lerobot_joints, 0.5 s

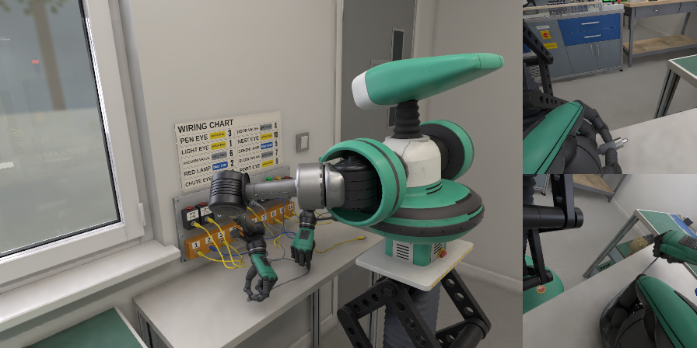R joints 74 29 -106 93 -71 46 113, 341 22 15, -2 0 -100, -43 90 1, 0, tips 21 44 80, 18 45 124, 6 44 74, -10 40 66, -22 38 60. L joints 90 40 -129 94 -77 93 66, 308 305 37, -4 53 -85, 100 8 0, 2, tips 18 -34 106, 18 -57 108, 7 -45 62, -11 -43 56, -22 -42 51. Torso joints 321. Base. Camera -371 810 666, 74 -61 -27, -65 -76 -5
{"right_j1.pos": 74.0, "right_j2.pos": 28.5, "right_j3.pos": -105.8, "right_j4.pos": 92.5, "right_j5.pos": -71.3, "right_j6.pos": 45.9, "right_j7.pos": 113.0, "right_grip.pos": 0, "right_thumb_x.pos": 21.0, "right_thumb_y.pos": 43.8, "right_thumb_z.pos": 80.3, "right_index_x.pos": 17.7, "right_index_y.pos": 45.0, "right_index_z.pos": 123.5, "right_middle_x.pos": 5.9, "right_middle_y.pos": 43.6, "right_middle_z.pos": 74.0, "right_ring_x.pos": -9.8, "right_ring_y.pos": 40.4, "right_ring_z.pos": 65.9, "right_little_x.pos": -22.2, "right_little_y.pos": 38.3, "right_little_z.pos": 59.7, "left_j1.pos": 89.7, "left_j2.pos": 39.8, "left_j3.pos": -128.8, "left_j4.pos": 93.9, "left_j5.pos": -77.4, "left_j6.pos": 93.1, "left_j7.pos": 66.3, "left_grip.pos": 2, "left_thumb_x.pos": 17.5, "left_thumb_y.pos": -33.8, "left_thumb_z.pos": 106.4, "left_index_x.pos": 18.4, "left_index_y.pos": -56.9, "left_index_z.pos": 108.0, "left_middle_x.pos": 6.7, "left_middle_y.pos": -45.4, "left_middle_z.pos": 62.4, "left_ring_x.pos": -10.6, "left_ring_y.pos": -43.0, "left_ring_z.pos": 55.9, "left_little_x.pos": -21.9, "left_little_y.pos": -41.7, "left_little_z.pos": 51.0, "t1.pos": 321.5, "forward.pos": 0.0, "left.pos": 0.0, "turn_left.pos": 0.0}

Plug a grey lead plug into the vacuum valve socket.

{"right_j1.pos": 73.9, "right_j2.pos": 28.6, "right_j3.pos": -105.8, "right_j4.pos": 92.5, "right_j5.pos": -71.3, "right_j6.pos": 45.9, "right_j7.pos": 113.0, "right_grip.pos": 0, "right_thumb_x.pos": 21.6, "right_thumb_y.pos": 44.2, "right_thumb_z.pos": 80.8, "right_index_x.pos": 17.8, "right_index_y.pos": 43.5, "right_index_z.pos": 123.3, "right_middle_x.pos": 5.9, "right_middle_y.pos": 43.7, "right_middle_z.pos": 74.0, "right_ring_x.pos": -9.8, "right_ring_y.pos": 40.5, "right_ring_z.pos": 65.9, "right_little_x.pos": -22.2, "right_little_y.pos": 38.3, "right_little_z.pos": 59.6, "left_j1.pos": 90.7, "left_j2.pos": 39.2, "left_j3.pos": -128.9, "left_j4.pos": 94.4, "left_j5.pos": -77.0, "left_j6.pos": 95.2, "left_j7.pos": 68.3, "left_grip.pos": 0, "left_thumb_x.pos": 18.4, "left_thumb_y.pos": -37.8, "left_thumb_z.pos": 104.4, "left_index_x.pos": 18.9, "left_index_y.pos": -52.9, "left_index_z.pos": 106.0, "left_middle_x.pos": 6.7, "left_middle_y.pos": -45.4, "left_middle_z.pos": 63.4, "left_ring_x.pos": -10.7, "left_ring_y.pos": -43.2, "left_ring_z.pos": 55.6, "left_little_x.pos": -22.0, "left_little_y.pos": -41.7, "left_little_z.pos": 51.6, "t1.pos": 321.5, "forward.pos": 0.0, "left.pos": 0.0, "turn_left.pos": 0.0}
